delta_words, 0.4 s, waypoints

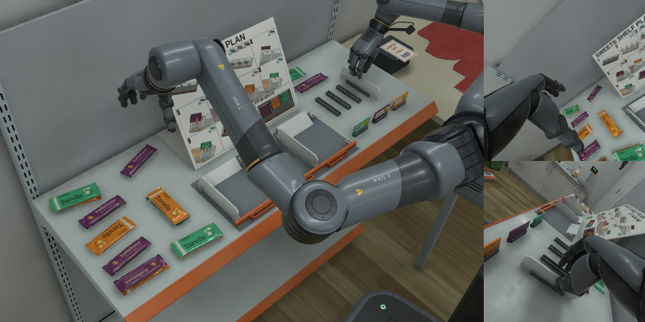R 425 1119 1466, -4 100 -5, -73 -6 -68, 21, tips 17 28 123, 25 66 125, 6 65 125, -13 40 66. L -158 796 889, -1 100 0, 66 1 -75, 96, tips 17 13 122, 29 -106 123, 6 -107 125, -18 -107 121. Base. Camera 1194, 2 73 69, 100 -3 0

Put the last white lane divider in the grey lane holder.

R right 3 down 32 tipaway 0 open 1t500500500i500500500r500500499 L right 0t500500500 B500500500
